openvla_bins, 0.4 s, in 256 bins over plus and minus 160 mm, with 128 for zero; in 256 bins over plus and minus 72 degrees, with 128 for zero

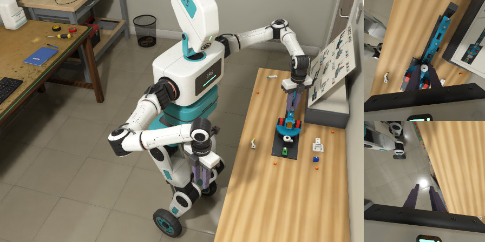R 72 220 1318, 4 74 67, 68 47 -57, 35. L 532 -65 1747, 4 74 67, 96 -21 17, 24. Base. Camera 2110, -4 -74 -67

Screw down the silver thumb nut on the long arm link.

128 128 128 128 128 128 70 128 128 128 128 128 128 77 128 128 128
